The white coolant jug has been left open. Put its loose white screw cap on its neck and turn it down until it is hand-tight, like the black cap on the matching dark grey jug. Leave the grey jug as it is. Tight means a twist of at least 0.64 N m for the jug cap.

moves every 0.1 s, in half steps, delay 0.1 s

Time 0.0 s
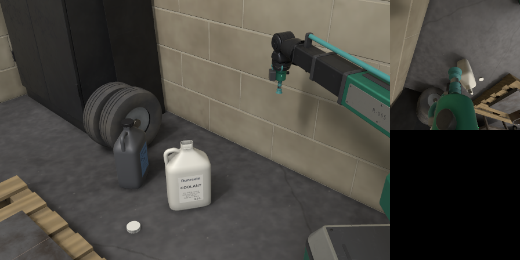C531 R579661589500600500500500400040e589614565

hold
R489500496500498500500
R472500490500492500500
R446500483500486500500
R427500479500482500500
R410502473500482500500
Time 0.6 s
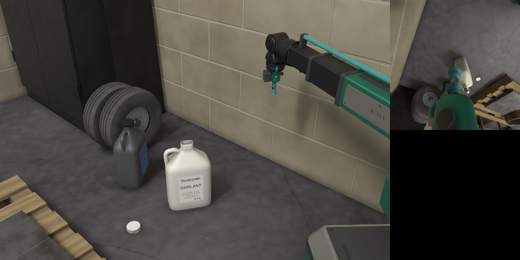C531 R568661585500600500510500400040e581614563

R397504468500480500500
R389506465500480500500
R387506467500480500500
R387508467499480502500
R391510466499480502500
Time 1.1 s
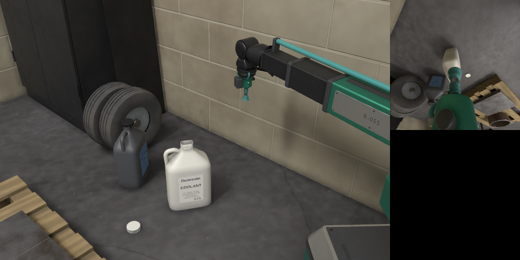C531 R539663576500600500527500404040e556615556

R391514466500480500500
R387516465500480500500
R389518467499480502500
R391522466499482502500
R393526467500482500500
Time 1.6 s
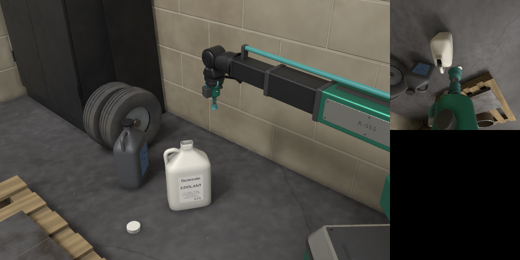C531 R510668567500600500543500410040e530619550

R391528466500480500500
R390532468500480500500
R395536467499480502500
R397544468499480502500
R401548469500480500500
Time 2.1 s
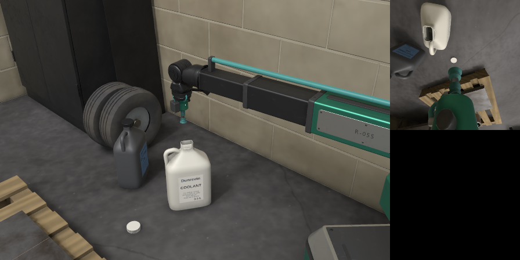C531 R486676559500600500558500418040e505627544

R402554470500480500500
R402560470500480500500
R408568472499480502500
R412578473500480500500
R424580475500482500500
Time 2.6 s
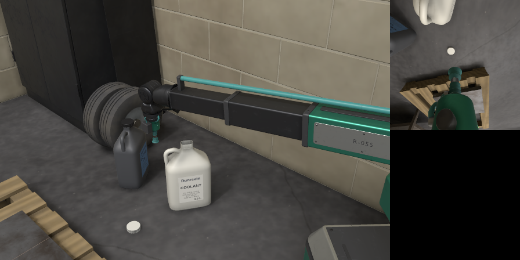C531 R461692552500600500571500430040e482642538

R428588477500480500500
R435594479499480502500
R442602484499480502500
R451604487500480500500
R458608487500480500500
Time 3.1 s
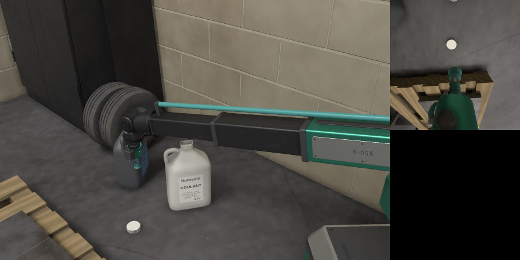C531 R444720547500600500583500445040e466664535

R466610488500480500500
R472614490500480500500
R479612493500482500500
R483614494500482500500
R487610495499480502500
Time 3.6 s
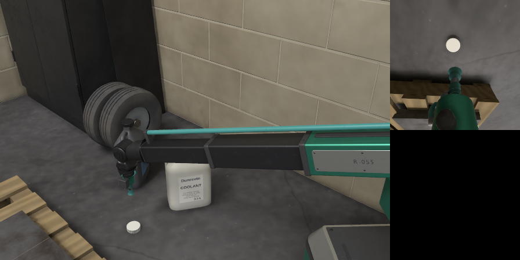C531 R438750545501600500592499460040e459691533

R492592499499480502500
R498578499500482500500
R498560499500484500500
R498538499500490500500
R500524500500494500500
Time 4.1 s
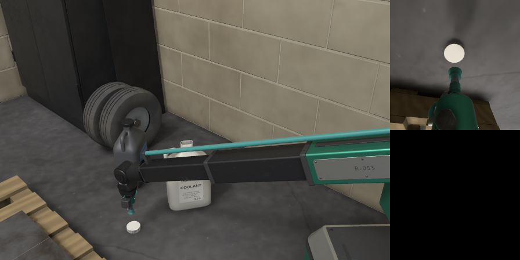C531 R437765544500600500596500472040e457707533

R502512501
R500504500
R500500500
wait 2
R499512502
R499532502
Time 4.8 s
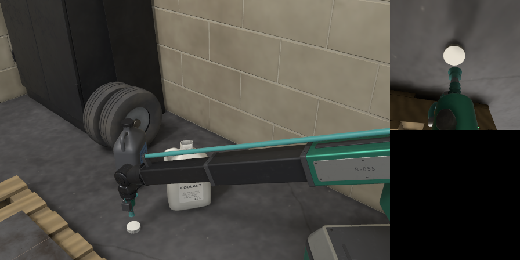C531 R437767545500600500596500473040e457710533

R499548502
R499554502500500500460
R499550502
R500540500
R500526500
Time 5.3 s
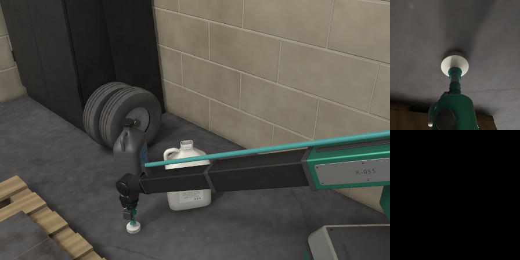C531 R437780545500600500596500473000e457721534

R500518500
R500512500
hold
hold
R500504500500498500500
R500490500500496500500
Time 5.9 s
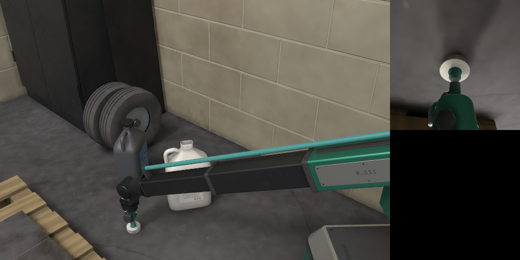C531 R437781545500600500596500474000e457723534

R500468500500490500500
R502440501500486500500
R503420503500482500500
R505404504500482500500
R507396505500482500500
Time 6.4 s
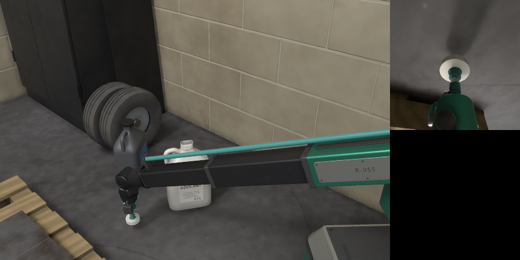C531 R438766545500600500599500486000e458708534

R512390508500482500500
R515388512500480500500
R519392513500480500500
R522394516500482500500
R529396521500482500500
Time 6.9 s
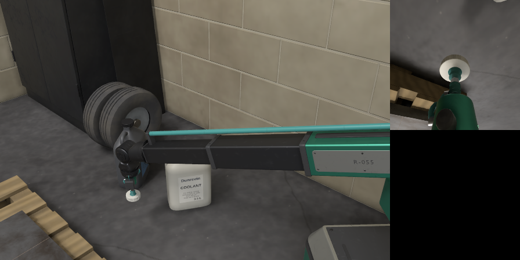C531 R442738548500600500600500503000e463682536

R534398525500480500500
R539398527500480500500
R543406530500482500500
R551410537501482498500
R558412541501480498500
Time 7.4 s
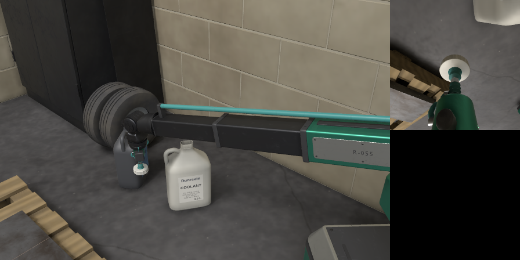C531 R452712556500600500598500520000e473659542

R563424543500480500500
R569430550500482500500
R574440554500482500500
R579446558500482500500
R585458560500480500500
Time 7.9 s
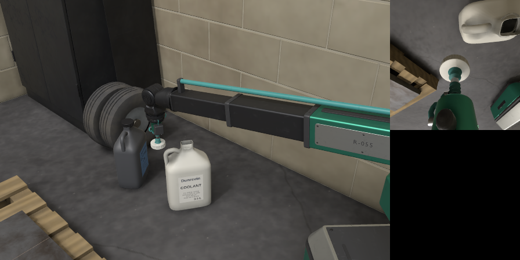C531 R473694570500600500593500537000e490644553

R585468560500480500500
R578480557501480498500
R568490549501482498500
R553500538500484500500
R539506527500488500500
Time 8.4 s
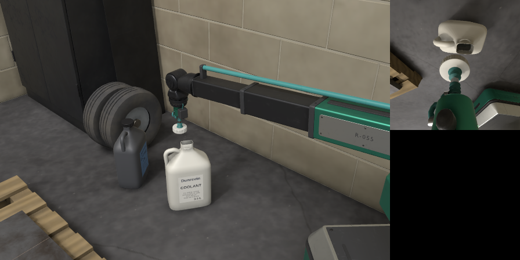C531 R489690582500600500586500551000e507639565

R526510517500492500500
R515510512
R506510506
hold
R500504500
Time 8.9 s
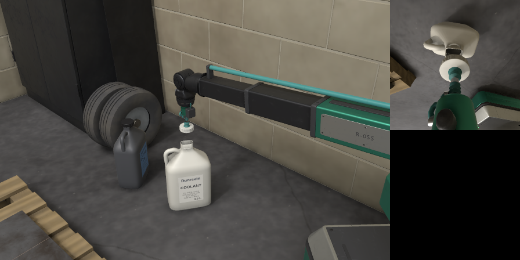C531 R493692585500600500584500554000e510641567

hold
hold
hold
R498518499
R497536497
R496552499
